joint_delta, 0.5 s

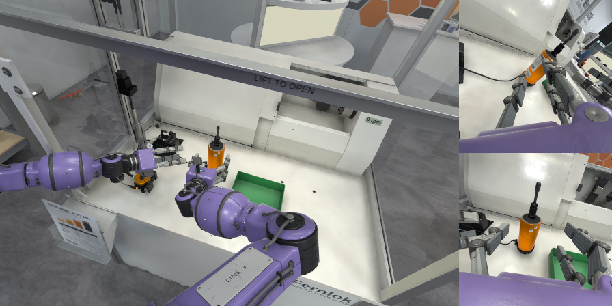R joints 80 55 -96 107 -12 -66 -65, 686 -117 1057, 97 5 -26, 5 -100 0, 106. L joints 53 49 -60 88 -10 -6 -53, 697 37 1008, 73 -64 -26, -25 -60 76, 40. Torso joints 537. Camera 97 -299 1731, 69 14 -71, 29 -95 10

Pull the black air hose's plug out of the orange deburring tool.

R367507725526478519335500 L528526503530422486583500 T479
